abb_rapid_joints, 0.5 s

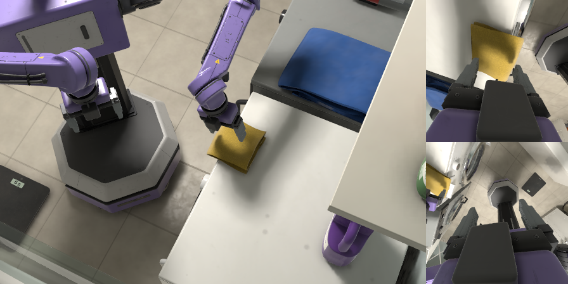R joints 138 10 74 83 101 111 -149, 422 33 297, 0 0 -100, 0 -100 0, 94. L joints 143 66 32 122 -66 -89 29, 456 339 73, 17 18 -97, -68 -69 -25, 78. Torso joints 704. Camera 1083 123 1448, -40 11 -91, 33 94 -3
T_ROB_R: MoveAbsJ [137.6,9.7,73.6,83.1,101.2,110.6,-149.0], vmax, fine, tool0;
T_ROB_R: g_MoveTo 93.7;
T_ROB_L: MoveAbsJ [143.4,66.4,31.9,122.2,-65.9,-89.2,29.3], vmax, fine, tool0;
T_ROB_L: g_MoveTo 77.9;
Set_torso [704.3];

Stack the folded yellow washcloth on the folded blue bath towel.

T_ROB_R: MoveAbsJ [137.5,9.7,73.6,83.2,101.2,110.5,-148.9], vmax, fine, tool0;
T_ROB_R: g_MoveTo 94.0;
T_ROB_L: MoveAbsJ [140.7,56.1,27.2,139.0,-91.7,-94.1,62.7], vmax, fine, tool0;
